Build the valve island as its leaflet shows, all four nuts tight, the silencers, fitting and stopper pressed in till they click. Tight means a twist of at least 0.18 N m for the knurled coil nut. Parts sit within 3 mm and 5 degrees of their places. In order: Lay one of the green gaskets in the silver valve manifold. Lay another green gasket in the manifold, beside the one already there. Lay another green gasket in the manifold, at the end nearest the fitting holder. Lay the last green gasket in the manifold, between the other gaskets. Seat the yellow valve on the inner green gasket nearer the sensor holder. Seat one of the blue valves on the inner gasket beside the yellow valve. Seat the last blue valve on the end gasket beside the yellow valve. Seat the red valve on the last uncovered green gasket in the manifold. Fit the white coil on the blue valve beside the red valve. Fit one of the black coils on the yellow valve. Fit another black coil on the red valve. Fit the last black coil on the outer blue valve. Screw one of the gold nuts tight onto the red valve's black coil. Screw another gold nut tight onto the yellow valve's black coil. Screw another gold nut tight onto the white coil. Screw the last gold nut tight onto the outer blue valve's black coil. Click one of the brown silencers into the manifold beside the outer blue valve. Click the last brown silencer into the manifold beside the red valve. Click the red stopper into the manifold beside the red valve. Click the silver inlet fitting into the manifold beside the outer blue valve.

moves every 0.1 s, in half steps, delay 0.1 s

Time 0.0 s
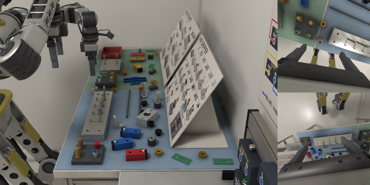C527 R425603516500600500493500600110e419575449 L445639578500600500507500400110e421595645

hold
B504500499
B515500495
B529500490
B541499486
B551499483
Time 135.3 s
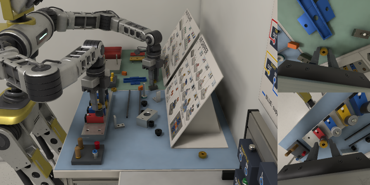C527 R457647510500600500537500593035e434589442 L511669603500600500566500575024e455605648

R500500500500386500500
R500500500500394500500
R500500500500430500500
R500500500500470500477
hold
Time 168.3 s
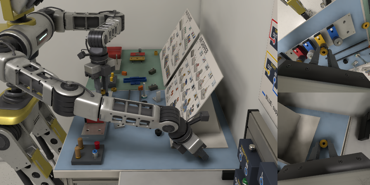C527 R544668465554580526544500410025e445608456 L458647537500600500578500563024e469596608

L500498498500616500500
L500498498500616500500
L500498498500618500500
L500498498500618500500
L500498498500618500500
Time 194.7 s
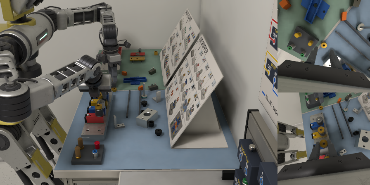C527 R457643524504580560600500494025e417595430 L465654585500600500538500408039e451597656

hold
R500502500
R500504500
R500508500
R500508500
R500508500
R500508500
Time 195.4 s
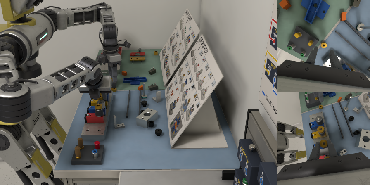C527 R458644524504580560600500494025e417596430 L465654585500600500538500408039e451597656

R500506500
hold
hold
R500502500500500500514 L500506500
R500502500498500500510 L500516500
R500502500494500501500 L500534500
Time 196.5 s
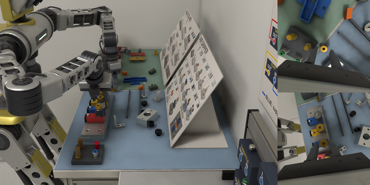C527 R457646524503590544600500494035e425593435 L465663585501600501538501408039e451601655

R504502499460500503500
R502500500460498503500
R504498501464496502500
R504498501472486502500e537472549
R504500501484448500500
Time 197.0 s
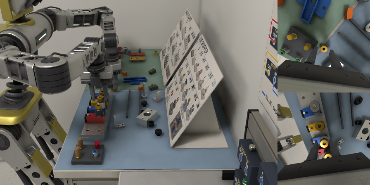C527 R457646523501600508600499495035e441586449 L465663585500600504538504408039e452601654

R502500502494408499500
R504500501498390500500
R504500501500386500500
R504502501500384502500e500502502
R504500501500384500500
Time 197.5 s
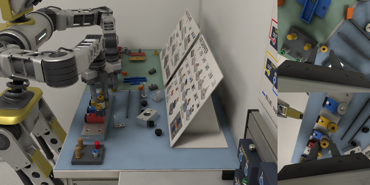C527 R457646523500600500572499569035e444585453 L465663585500600504538504408039e452601653

R504500501500384500500
R502502502500386500500
R505502503500400500500
R504500501498420500477e500494500
R504500501498456500500
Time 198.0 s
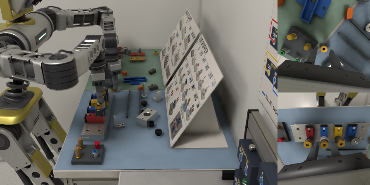C527 R457646523500600501474499597035e444586453 L465663585500600504538504408039e452601653

R504500501498486500500
hold
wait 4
R508500500
hold
hold
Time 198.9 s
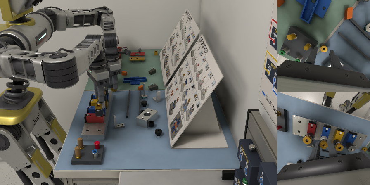C527 R457646524500600500456500590025e444585453 L465663585500600504538504408039e452601654

R508500500500530500500 L498532500
R508500500500564500500 L498520500
R508500500500592500500 L500494500
R508500500500610500500 L500466500e491478514
R508500498500618498500 L500452498
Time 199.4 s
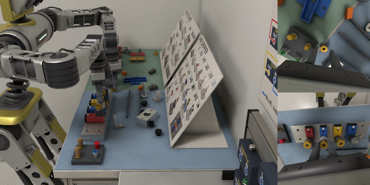C527 R457646524499600500496500600025e444586453 L465662585499600502538502408039e452601654

R508500498499620496500e500492502 L500462498
R508500498498620498500e500488500 L502482500
R507500496498618498500e500490502 L502494500
R507500496498618498500e500496500
R507500494498620498500e498492498
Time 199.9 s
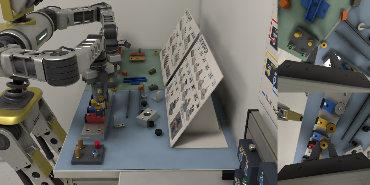C527 R457646524499600501588501548025e444584453 L465654585500600500538500408039e451596656

R505500495498620498500
R505500495498620498500
R503500497498618500500
R503500497498618500500
R503500497498620500500e500488502
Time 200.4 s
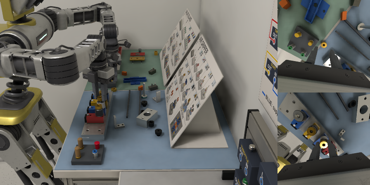C527 R458646524499600501581501441024e444583453 L465654585500600500538500408039e451597656

R503500497500620498500
R503500497500618498500
R502500498498618500500
R502500500498620500500e501490504
R502500500500620500500
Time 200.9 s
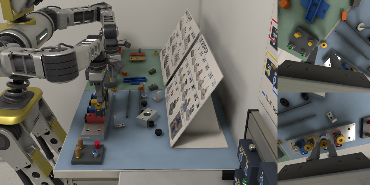C527 R458646524500600500482500402024e444582453 L465654585500600500538500408039e451596656

R502500500500618500500
R502500500498614500500
R502500500498598500500e501490504
R504500501500578500515
R504500501500544500511
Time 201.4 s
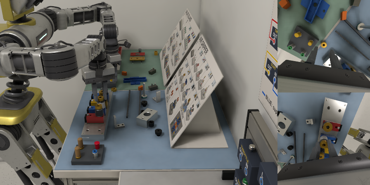C527 R458646524500600500405500468024e443580454 L465654585500600500538500408039e451597656

R502500500500514500500
hold
R498500500500496500500
R500502500500470500500
R500502500500438500500
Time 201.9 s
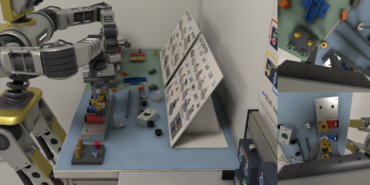C527 R458646524500600501401500486035e443579454 L465654585500600500538500408039e451597656

R500500500500410500500
R500500500500392500500e503504503
R500500500500384500500
R500502500500382500500
R500502500500382500500
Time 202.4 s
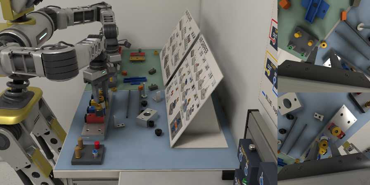C527 R458646524500600500446500416035e444581454 L465654585500600500538500408039e451596656

R500500500500384498500e500502502
R500500500500384500500
R500500500500382500500
R500500500502382500500e498500498
R500500500502384500500
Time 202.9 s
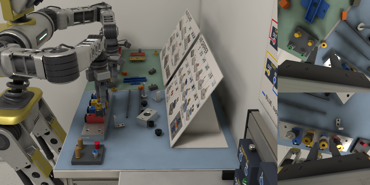C527 R458646524500600500553500415035e444583454 L465654585500600500538500408039e451596656

R500500500500384500500
R500500500500384500500
R500500500500384500500
R500500500500382500500e500500498
R500500500500382500500
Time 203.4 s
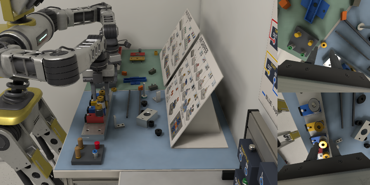C527 R458646524500600500599500510035e444584453 L465654585500600500538500408039e451597656

R500500500500384500500
R500500500500384500500
R500500500500384500500e499500496
R500500500500382500500
R500500500500382500500
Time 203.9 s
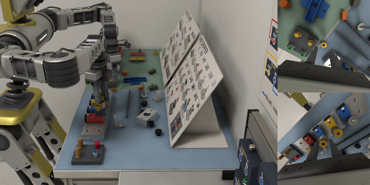C527 R458646524500600500534500594035e444585453 L465654585500600500538500408039e451597656

R500502500500384500500
R500500500500384500500e500498498
R500500500500384500500
R500500500500390500500
R500500500500422500500
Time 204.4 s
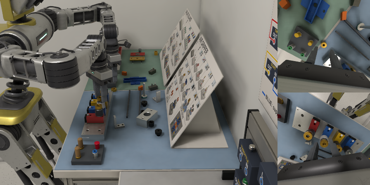C527 R458646524500600500430500571035e444586453 L465654585500600500538500408039e451597656

R500500500500458500477
R500500500500482500500
hold
hold
hold
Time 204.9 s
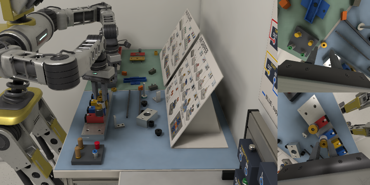C527 R458646524500600500407499538024e444587453 L465654585500600500538500408039e451597656

hold
hold
hold
L500502500
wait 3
R503500497500534500500 L502502500500492500500
R503500497500568500500 L502504498500484500500
R503500497498592500500e500492500 L500514498500470500500
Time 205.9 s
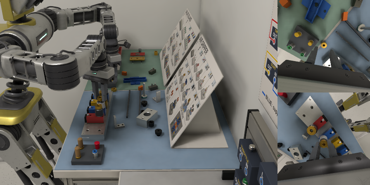C527 R458646524500600501415499553024e444587453 L465655585500600500542500409039e451597656

R503500497498610500500 L500526498500458500500
R503500497500618500500 L500542500500462500500
R503500497500620498500 L500550500500472500500
R504500499498620500500e500488500 L500546500
R502500500498620500500 L500536500500496500500
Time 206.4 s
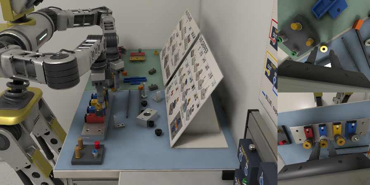C527 R458646524500600500502500600024e444586453 L465665585500600500567500426039e451601655

R502500500498620498500 L500522500
R502500500500620498500 L502508500
R502500500500620500500 L500502500
R504500499500620500500e501494504
R504500499500618500500
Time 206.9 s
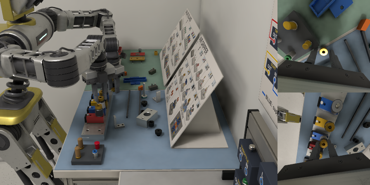C527 R458646524500600500591500540024e444585453 L465669585500600500568500426039e451604655

R504500501500618500500
R504500501500620500500e501494504
R504500501500620500500
R504498501500618500500
R506498501500618498500e501492504
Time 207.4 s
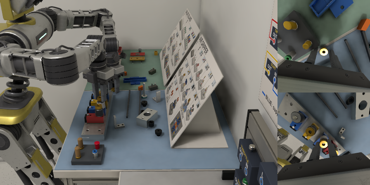C527 R457646524499600500576501435024e444583453 L465669585500600500568500426039e451604655

R506498501500620498500
R506498499500620498500e498488502
R506498499500618498500
R506498499498618500500
R506498499498620500500
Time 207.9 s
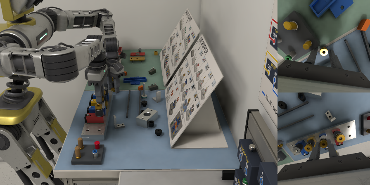C527 R457647524500600501475500403024e444581453 L465669585500600500568500426039e451604655

R506498499498620498500e500488502
R506498499498618498500
R506498499498612498500
R505498497500582498500
R505498497500548500514
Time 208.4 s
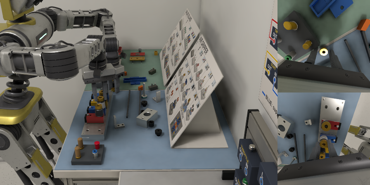C527 R457647524500600500403500475024e444580454 L465669585500600500568500426039e451604655

R505498497498522500511
hold
hold
R498500500500496498500
R498500500500470498500e498492498
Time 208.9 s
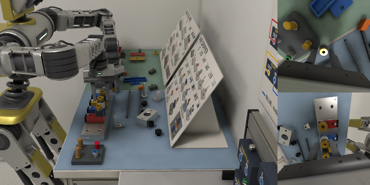C527 R458646524500600500401500488035e444580454 L465669585500600500568500426039e451604655

R500500500500438500500
R500500502500410502500
R500500500500392500500
R500500500500384500500
R500500500500384500500e499502496
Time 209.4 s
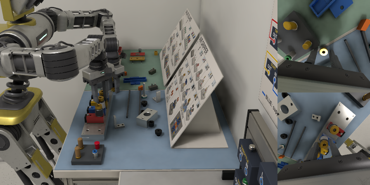C527 R458646524500600500436500423035e444580454 L465669585500600500568500426039e451604655

R500502500502384500500
R500500500500382500500
R500500500500382500500
R500500500500384500500e500500500
R500502500500384500500
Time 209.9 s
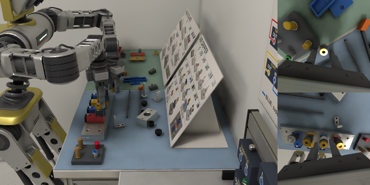C527 R458646524500600500541500409035e444583454 L465669585500600500568500426039e451604655

R500500500500382500500
R500500500500382500500
R500500500500384500500
R500500500502384500500e500504500
R500500500500384500500
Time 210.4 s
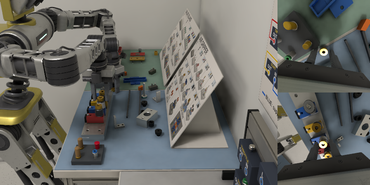C527 R458646524500600500600500498035e444584454 L465669585500600500568500426039e451604655

R500502500500384500500
R500502500500382500500
R502500500500382500500e497496497
R500500500500384500500
R500498500500384500500
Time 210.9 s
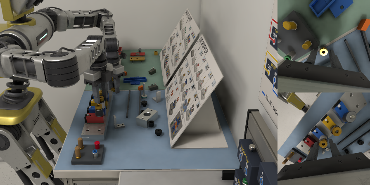C527 R458647524500600500545500589035e444585453 L465669585500600500568500426039e451604655

R500498500500384500500
R500500500500386500500
R500502500500394500500e500498500
R500502500500430500500
R500500500500470500477
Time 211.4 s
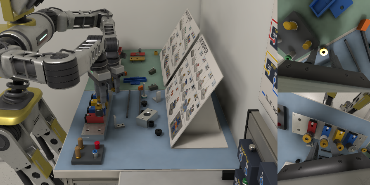C527 R458647524500600500447500585035e444586453 L465669585500600500568500426039e451604655

hold
hold
hold
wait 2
R502500498498532500500 L500500500500500500473
R502500498498566500500
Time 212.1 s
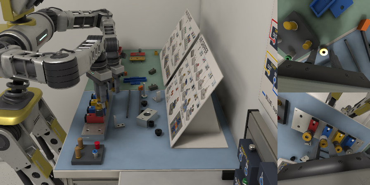C527 R458647524500600501441499580024e444586453 L465669585500600500568500426039e451604655

R502500498500592500500
R502500498500610500500
R502500498498616500500
R502498500498618500500e500488500
R502498500500618500500
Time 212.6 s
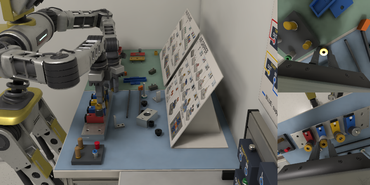C527 R458647524500600500524500597024e444586453 L465669585500600500568500426024e451604655

R502498500500616500500
R502498502498616500500
R502498502498618500500
R502498502500618498500e500490502
R504498501500618498500
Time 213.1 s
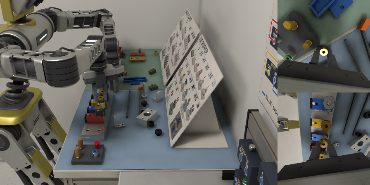C527 R458647523499600500598501521024e444585453 L465669585500600500568500426024e451604655

R504498501500618498500
R505498503500616498500
R507498503500616498500e500490502
R506498501500618498500
R506498501500618498500
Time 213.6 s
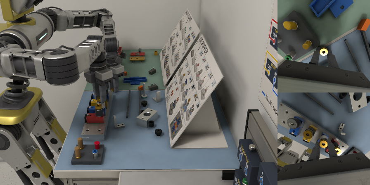C527 R457647524499600500561501421024e444583453 L465669585500600500568500426024e451604655

R506498501500618498500
R508498500500618498500e498486502
R508498498498616498500
R508498498498616498500
R508498498498618498500
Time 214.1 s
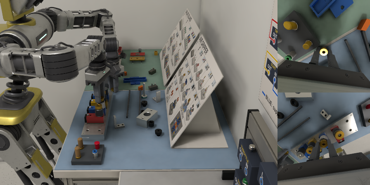C527 R457647524499600501456500410024e444581454 L465669585500600500568500426024e451604655

R507498496498616498500
R505498497498606498500
R505498497498568498500
R505498497498530498514
R505498497498510498511
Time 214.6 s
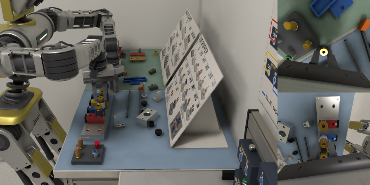C527 R457647524499600501401500484024e444580454 L465669585500600500568500426024e451604655

R502498498
hold
R498500500500494500500
R500500500500468500500e500496500
R500500500500438500500
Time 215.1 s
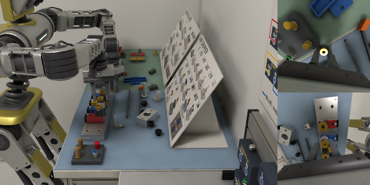C527 R458647524500600500401500487035e444580454 L465669585500600500568500426024e451604655

R500500500500410500500
R500502500500392500500
R500500500500384500500e500502498
R500500500500384500500
R500500500500384500500
